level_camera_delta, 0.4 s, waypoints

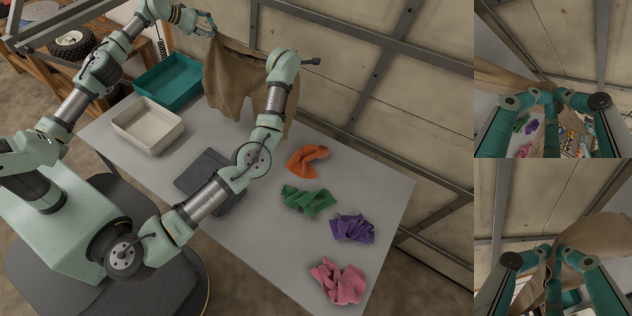R 181 595 805, 24 56 79, -41 80 -44, 1, tips 0 -10 148, 4 5 148, -5 6 147. L -96 592 1004, 80 53 27, 32 -76 57, 1, tips 0 10 145, 5 -6 143, -5 -6 143. Base. Camera 1959, 0 83 56, 100 0 0

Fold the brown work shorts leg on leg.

R500499499500500500507t500516492i483488487m517487488 L500499500500500500499t500491495i492507494m508507494 B500499500
